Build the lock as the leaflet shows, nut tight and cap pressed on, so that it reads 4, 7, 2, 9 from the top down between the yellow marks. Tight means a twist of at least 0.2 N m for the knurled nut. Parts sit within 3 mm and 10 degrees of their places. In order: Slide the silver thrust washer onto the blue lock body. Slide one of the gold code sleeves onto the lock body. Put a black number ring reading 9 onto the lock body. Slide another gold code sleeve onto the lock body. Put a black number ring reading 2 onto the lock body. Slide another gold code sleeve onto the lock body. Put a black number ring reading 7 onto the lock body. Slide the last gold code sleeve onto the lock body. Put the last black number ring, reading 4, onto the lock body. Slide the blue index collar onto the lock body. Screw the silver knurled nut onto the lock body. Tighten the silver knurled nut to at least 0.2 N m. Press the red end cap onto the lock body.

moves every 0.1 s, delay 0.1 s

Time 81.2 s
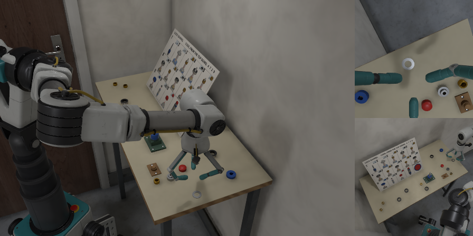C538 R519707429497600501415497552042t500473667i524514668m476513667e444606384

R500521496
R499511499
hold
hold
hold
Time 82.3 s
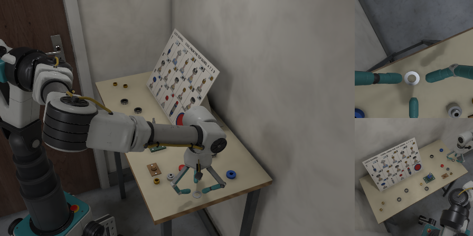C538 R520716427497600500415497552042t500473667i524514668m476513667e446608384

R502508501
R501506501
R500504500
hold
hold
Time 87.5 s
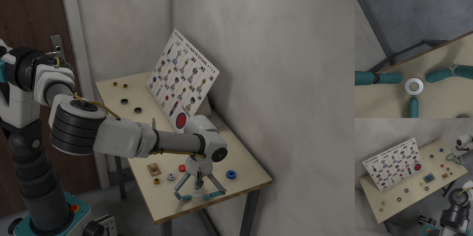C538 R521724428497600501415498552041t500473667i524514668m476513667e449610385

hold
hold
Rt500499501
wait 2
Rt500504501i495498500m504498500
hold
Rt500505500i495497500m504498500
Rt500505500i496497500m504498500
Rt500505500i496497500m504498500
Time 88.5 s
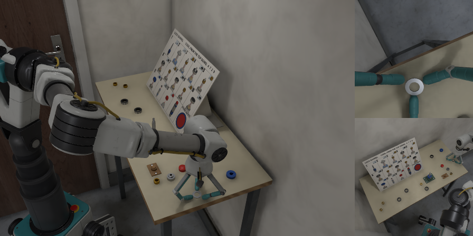C538 R521724427498600500415498552030t500479667i518510668m481511667e449610385

Rt500505500i495497500m504498500
Rt500504500i495498500m504498500
Rt500504500i500501500m500500501
Rt500505501
Rt500501499i497498498m502499498
Rt500502498i494495497m506496497
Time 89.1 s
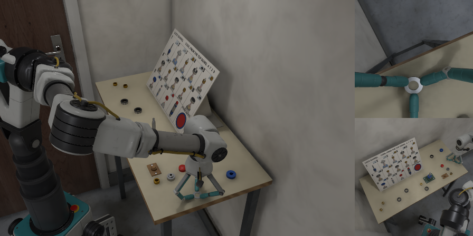C538 R521723427498600500415498552022t500485668i516510668m483510668e449610385

Ri493495496m507496496
R499498500i493496497
R500495500i493497498
R500492501
R499489501
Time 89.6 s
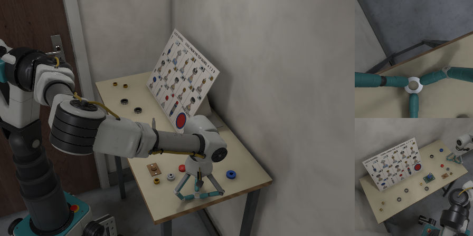C538 R521723427497600500415497552022t500484667i516508668m484510667e449610385

R498488501
R499487500
R499486500
R499484500i493499497m505497498
R499480501
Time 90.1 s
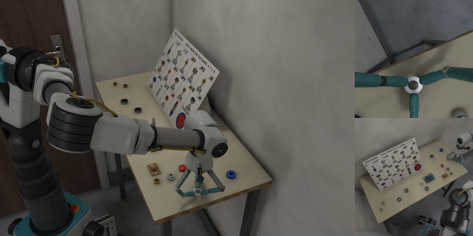C538 R521718427497600501415498552022t500484667i515508668m484510667e447608385

R498471504e497495500
R495463509
R487464521
R479470533500500501500e499492502
R474477541
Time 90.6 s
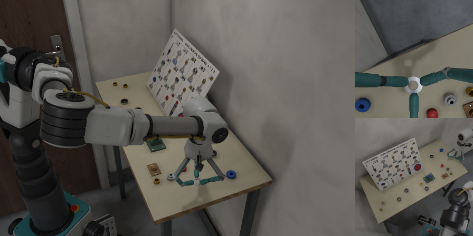C538 R520707430498600500415498552022t500484667i515509668m484510667e444604385

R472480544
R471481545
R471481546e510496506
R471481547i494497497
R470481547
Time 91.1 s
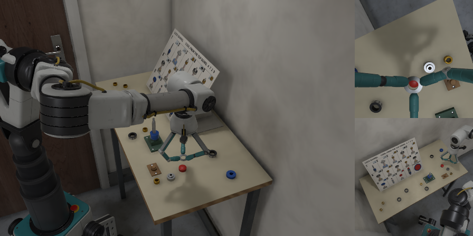C538 R508698448497600500415497552022t500484667i515509668m484510667e445600387

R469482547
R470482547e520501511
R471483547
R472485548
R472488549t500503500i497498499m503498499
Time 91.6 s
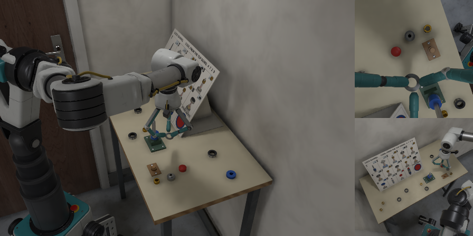C538 R496691468497600500415497552015t500486666i511507666m487508666e452599391

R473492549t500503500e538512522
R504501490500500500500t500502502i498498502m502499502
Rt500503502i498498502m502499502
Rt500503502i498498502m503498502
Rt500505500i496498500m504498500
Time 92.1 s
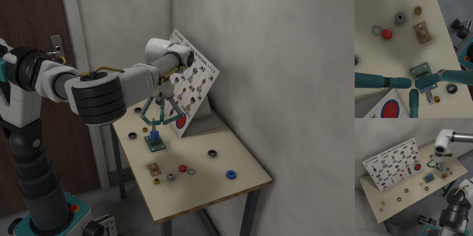C538 R492689474497600500415497552006t500490667i507504667m491505667e456599393

Rt500505500i496498500m504498500
R500500500t500496500i505503500m497502500
R502502496t500489500i511506500m491505500
R507506493500499500500t500484500i515508500m486508500
R514511488500498500500t500485500i513507500m487507500
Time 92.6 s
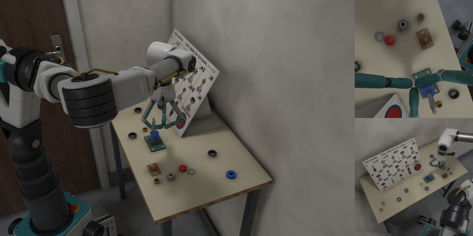C538 R493690473497600500415497552010t500488668i510506668m490506667e455599393

R520515483500497500500
R524519479500496499500i504502500
R527521477500496499500e500509497
R527521476500496499500
R528521476500495499500
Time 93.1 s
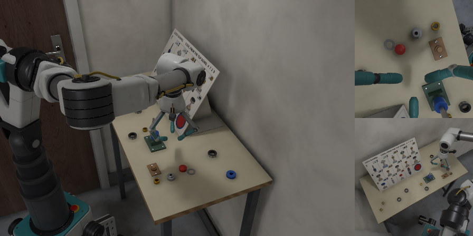C538 R502697467497600500413497548040t500473668i523513668m477513668e455600392

R528521476500495499500
R527523477500496499500
R525526478500496500500
R521529481500496500500
R513531487499496499500e511513502
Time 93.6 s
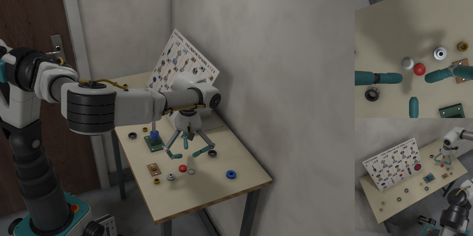C538 R515708456497600500409497542040t500473668i523513668m477513668e457604392

R506529494499497499500
R501522498500497499500
R499514500
hold
R498502500
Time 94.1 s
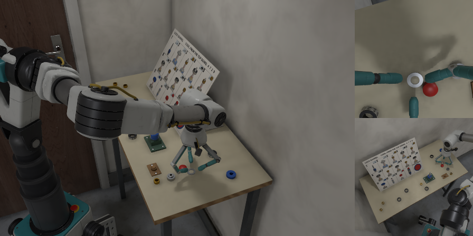C538 R518719453497600500408497538040t500473668i523513668m477513668e460607393

hold
hold
hold
R498500501
R497503502
R497506502
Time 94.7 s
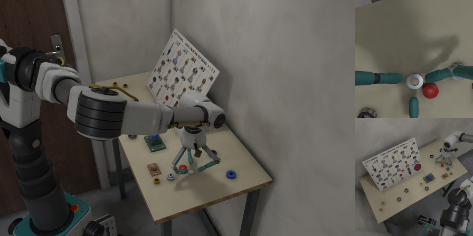C538 R517719454497600500408497538040t500473668i523513668m477513668e460607393

R498507502
R499507501
R499506500
hold
R498501500
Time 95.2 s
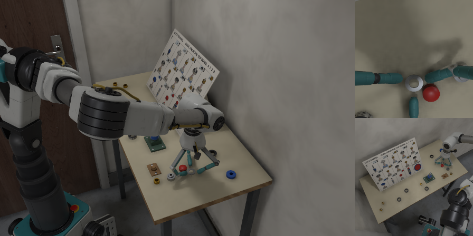C538 R517723454497600500408497538040t500473668i523513668m477513668e461608394

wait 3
R499499500
hold
R499500500
R499501501
hold
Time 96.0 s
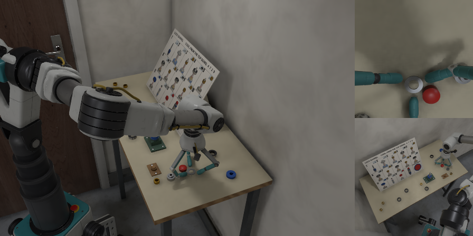C538 R517723454497600500408497538040t500473668i523513668m477513668e461608394

R499501500
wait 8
Rt500504501i495498500m504498500
hold
Rt500505500i495498500m504498500
Rt500505500i496497500m504498500
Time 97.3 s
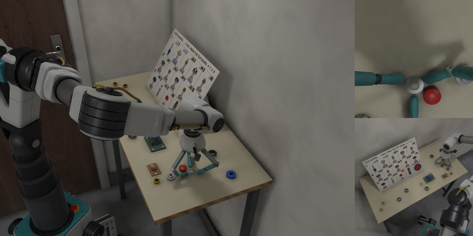C538 R517724454498600500408498538031t500477667i519511668m481511667e461608394

Rt500505500i496497500m504498500
Rt500504500i496497500m504497500
Rt500504501i499500500m500499500
Rt500504501
Rt500505500
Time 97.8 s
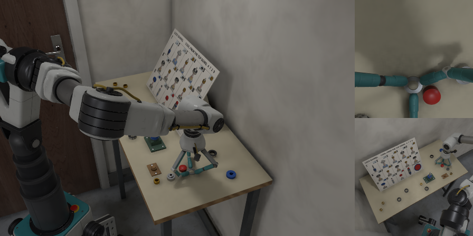C538 R517724454497600500408498538023t500483667i516509668m483509668e461608394

Rt500500499i497498498m503499498
Rt500502498i494496497m507497497
Rm507496497
R499499500m507497497
R499498500
R499497500t500503499
R498495500
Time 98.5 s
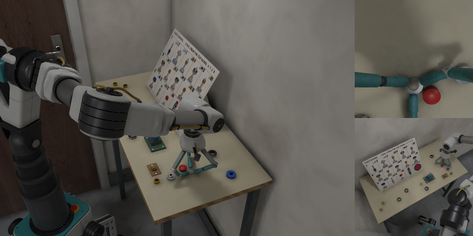C538 R517724454497600500408497538022t500484667i515509668m483509667e461608394

R498494500
R498494501
hold
hold
hold
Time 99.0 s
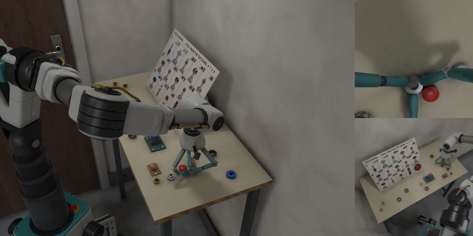C538 R517722454497600500408497538022t500484667i515509668m483509667e461608393

R499497500
R500495500
R500491500
R499489500
R498488499
R498490499m507498498
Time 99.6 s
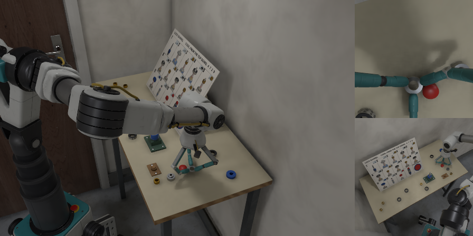C538 R517720454497600500408497538022t500484667i515509668m483509667e460607393

R499493500
hold
hold
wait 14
Ri494498497m507499496
hold
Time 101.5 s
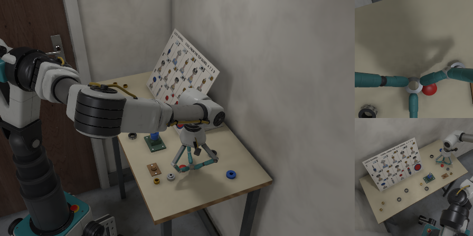C538 R517718454497600500408497538022t500484667i515509668m483509668e459606393

hold
R499498500
R498497500
R497497501
R496496503
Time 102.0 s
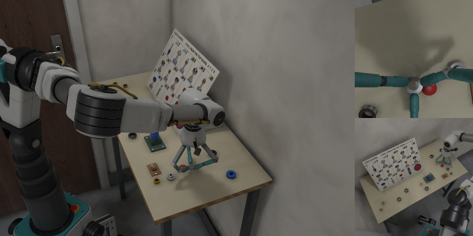C538 R517718454497600500408497538022t500484667i515509667m484510667e459606393

R495495505
R494494506
R493492507
R492491509
R489491512
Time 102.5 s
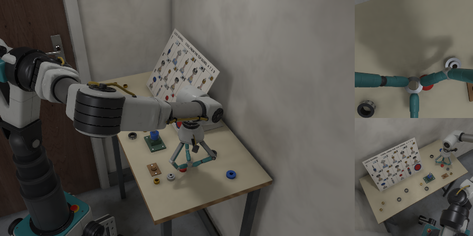C538 R515715456497600500408498538022t500484667i515509667m484510667e459605393

R487492514i495496498m506497498
R485493515e503503501
R484495517
R483495517
R482495518
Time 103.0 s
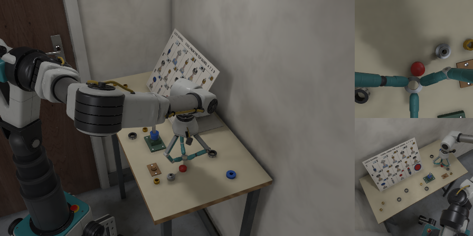C538 R510713461497600500408498538022t500484667i515509668m484510668e459605393

R482494518
R482494517
R483494516
R485494515
R485495514
